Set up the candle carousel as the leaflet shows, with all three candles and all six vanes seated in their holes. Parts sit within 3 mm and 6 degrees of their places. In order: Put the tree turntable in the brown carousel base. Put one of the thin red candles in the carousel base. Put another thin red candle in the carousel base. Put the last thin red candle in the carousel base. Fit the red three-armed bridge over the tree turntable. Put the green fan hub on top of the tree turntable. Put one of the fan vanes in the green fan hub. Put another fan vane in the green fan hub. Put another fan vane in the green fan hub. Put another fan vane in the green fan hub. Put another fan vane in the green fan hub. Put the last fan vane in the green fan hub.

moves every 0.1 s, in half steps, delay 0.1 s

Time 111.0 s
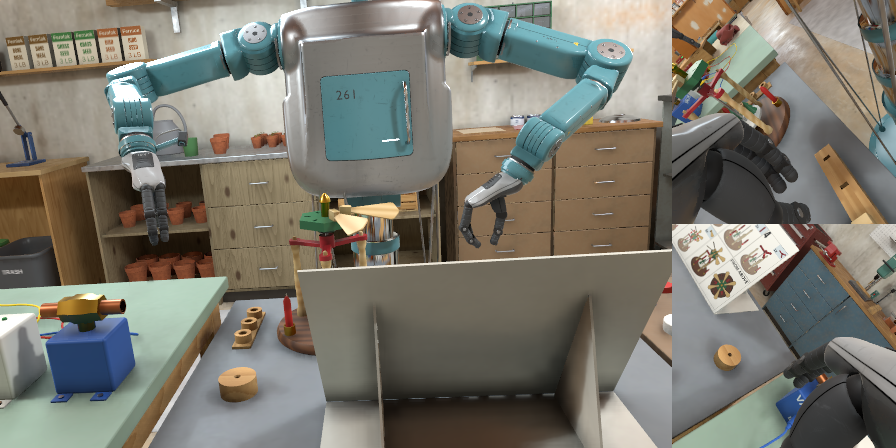C514 R417557489500600500532500405096t515488623i521606624m504606625e384493578 L571585523500600500600500501021t514471625i521435625m504435625e643504559

L526566527500510500500
L507550511
L499528502
L500510500
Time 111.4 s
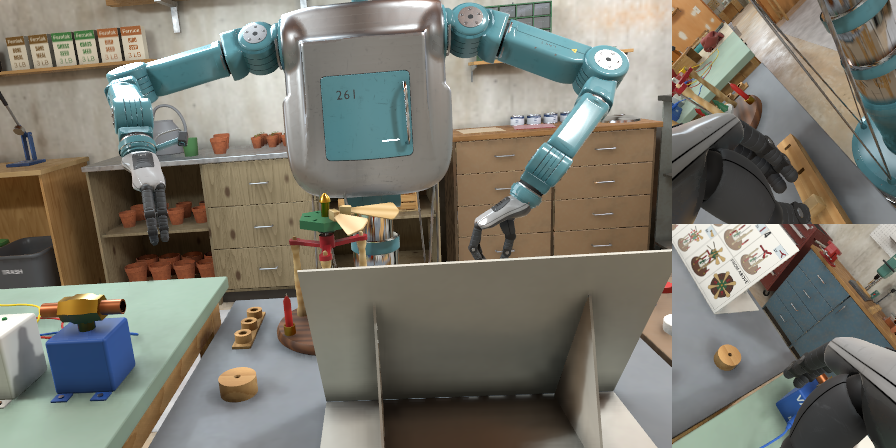C514 R417557489500600500532500405096t515488623i522606624m504606625e384493578 L575597528500600500600500495021t514471625i521435625m504435625e643507562

hold
hold
L499518497
L499534497498502499500
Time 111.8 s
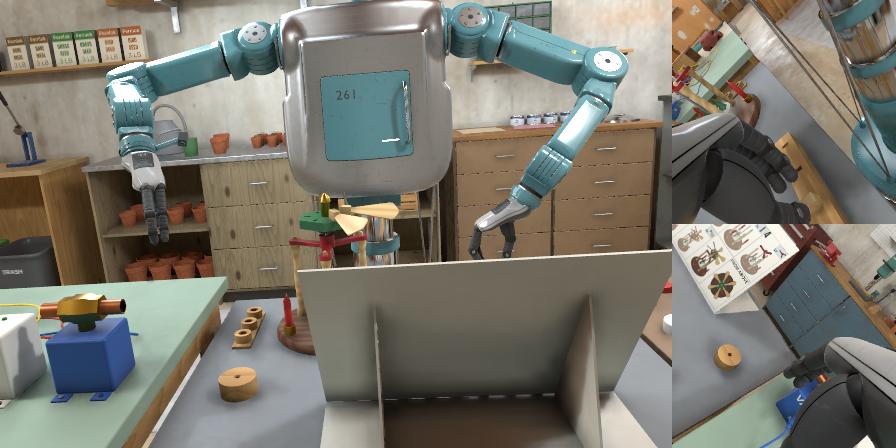C514 R417557489500600500532500405096t515488623i521606624m504606625e384493578 L575598528500600500600500495021t514471625i521435625m504435625e643508562

L498542499
L499536502t501496500i500502500m500502500
L499524502t501494500i500504500m500504500
L500510500t500494499i500504500m500504500
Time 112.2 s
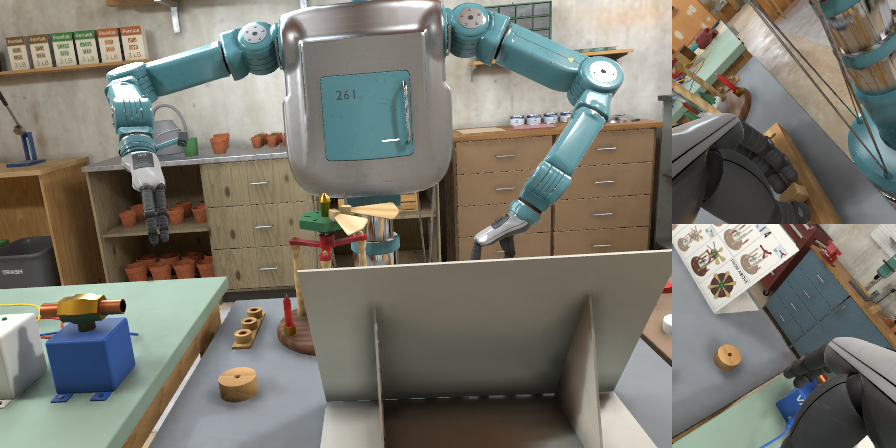C514 R417557489500600500532500405096t515488623i521606624m504606625e384493578 L575606528500600500600500494018t515469625i521436625m504436625e640513561

L501504498t500494500i500505500m500504500
Lt500495500i500505500m500504500
Lt500501500i500505500m499500500
Lt500497498i500502499m500500499
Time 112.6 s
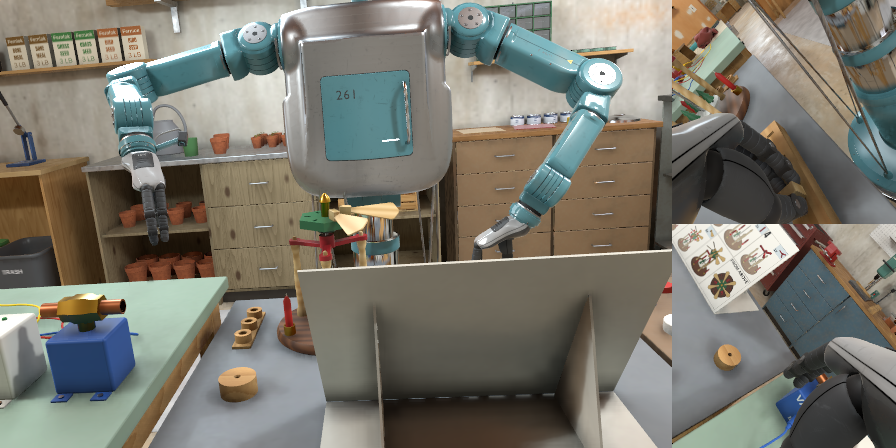C514 R417557489500600500532500405096t515488623i521606624m504606625e384493578 L575607528500600499600500494009t515465625i521440626m504440626e639514561

Lt501492497i500503498m500502499
L501498498t501488496i499505498m500503499
L500488500t501490497
L500476500i499506498
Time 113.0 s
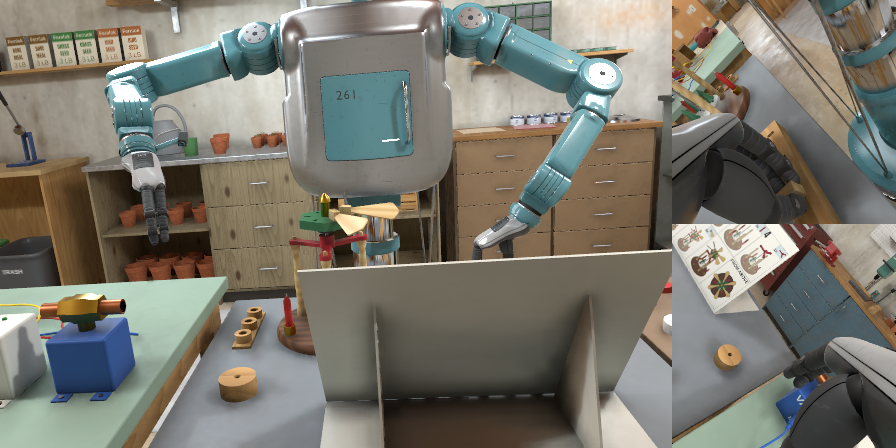C514 R417557489500600500532500405096t515488623i521606624m504606625e384493578 L575607528500600499600500494008t515463624i521440625m504440625e639514561

L501462498m500504499
L499454497
L498454499
L497462501
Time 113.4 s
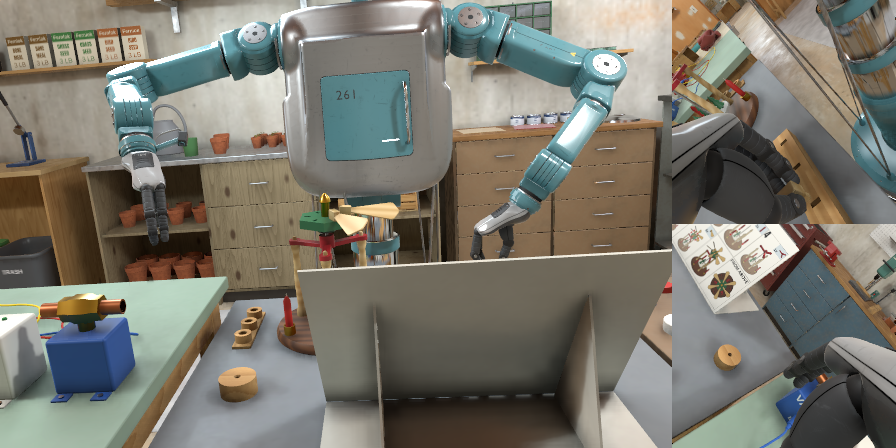C514 R417557489500600500532500405096t515488623i521606624m504606625e384493578 L575598528500600499600500494008t515463624i521441625m504441625e642510562

L500478500
L500494500
hold
hold
hold
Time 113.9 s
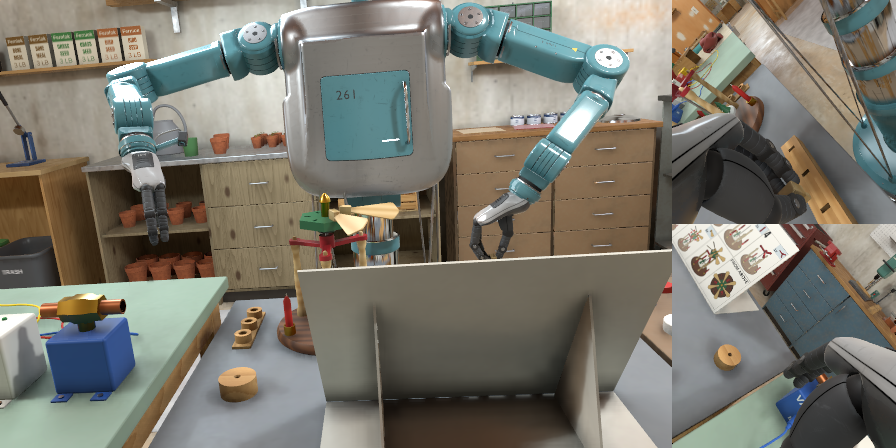C514 R417557489500600500532500405096t515488623i522606624m504606625e384493578 L575594528500600499600500494008t515463624i521441625m504441625e643507562

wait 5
Lt500492497i500506498m501503498
hold
hold
L500482500
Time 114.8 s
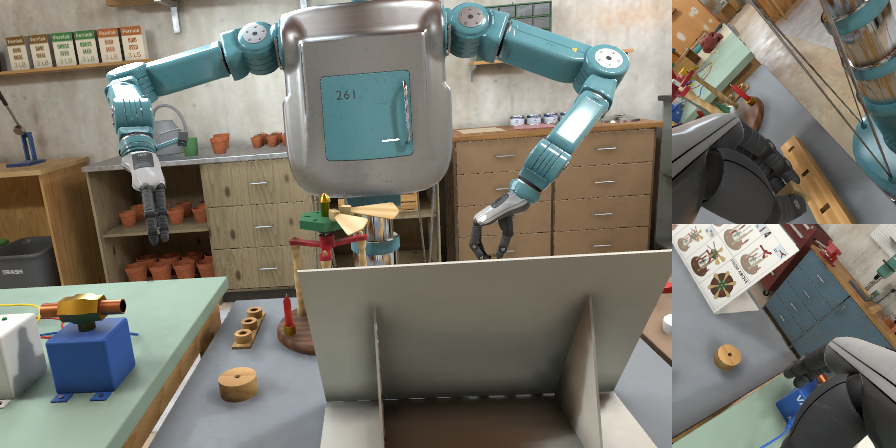C514 R417557489500600500532500405096t515488623i522606624m504606625e384493578 L575595528500600499600500494008t515464624i521441625m504440625e643507562

L500460500500504500500
L497434501499508502500
L496414500499510502500
L487402500499512502500
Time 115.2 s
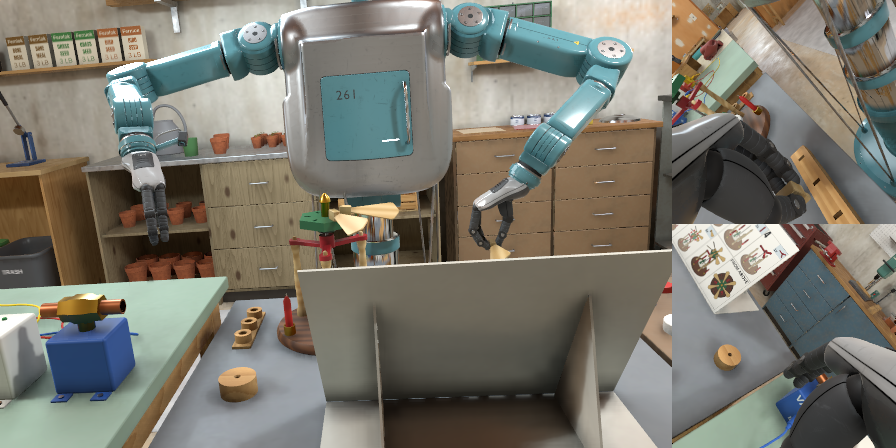C514 R417557489500600500532500405096t515488623i521606624m504606625e384493578 L575584528500600499600500490008t515464624i521441625m505440625e645503563

L475400493499512502500
L455410483499514502500e494488470
L437424474499514502500e479506447
L420442468499514502500
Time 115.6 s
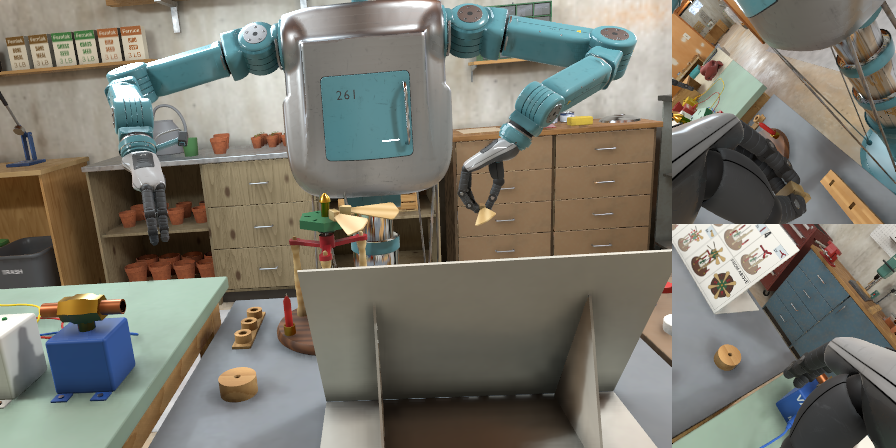C514 R417557489500600500532500405096t515488623i521606624m504606625e384494578 L568564525498600498598501481008t515463624i521441625m505440625e646497561

L413454465499512502500
L408462466499512502500
L406466465499512502500
L404468464499512502500
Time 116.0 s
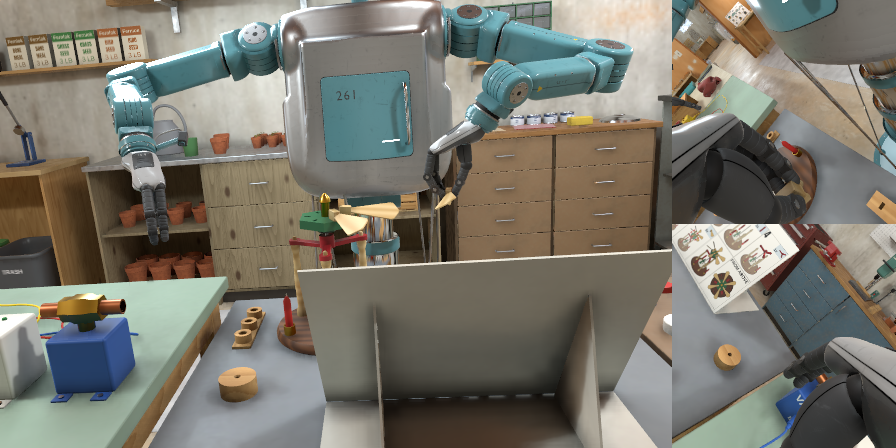C514 R417557489500600500532500405096t515488623i522606624m504606625e384494578 L549555518497600498596502472008t515463624i521441625m505440625e637503546

L404468464497510501500
L408466466497510501500
L411464464499512502500
L407464463499512504500e412488439
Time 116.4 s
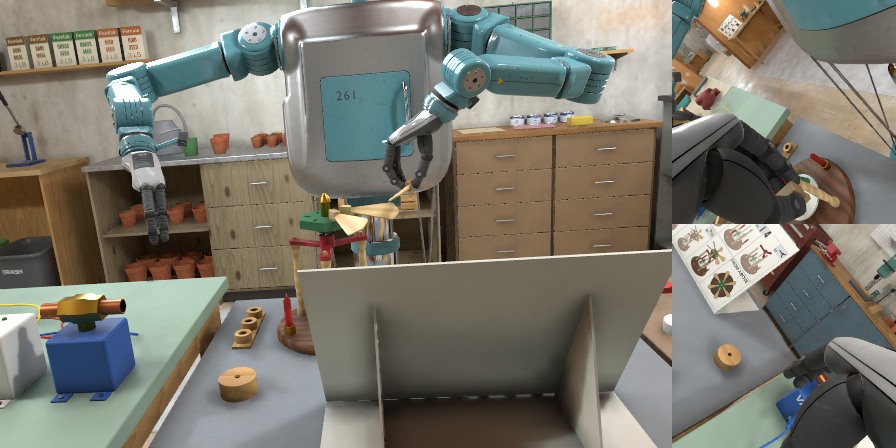C514 R417557489500600500532500405096t515488623i521606624m504606625e384494578 L529548511497600497593502464008t515463624i521441625m505440625e620507529

L405466462497512503500
L407466463497510501500
L408466466499510502500
L406466465499512504500
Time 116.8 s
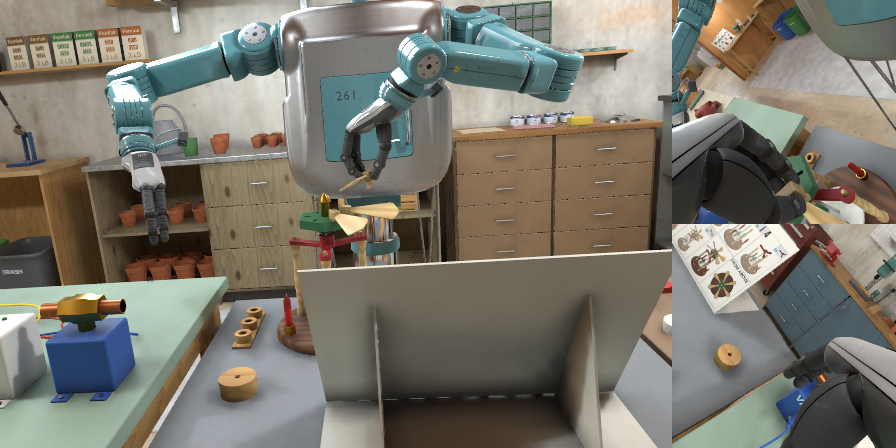C514 R417557489500600500532500405096t515488623i522606624m504606625e384494578 L510541503495600497590503456008t515463624i521441625m505440625e600504518

L407470463497512503500
L411486464497512501500
L419508470497514501500
L449542481497512503500
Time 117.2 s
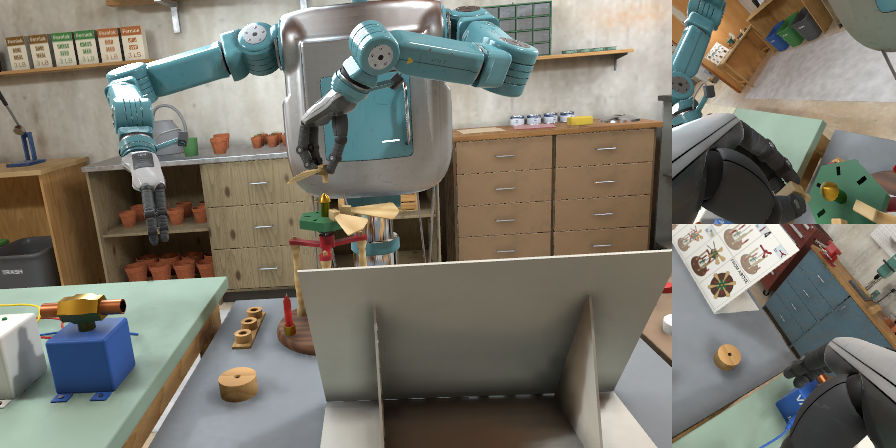C514 R417557489500600500532500405096t515488623i522606624m504606625e384494578 L490536495494600497585504448008t515463624i521441625m505440625e577499512

L481568493497508503500
L501568498499506502500
L502548501e497516507
L500526500
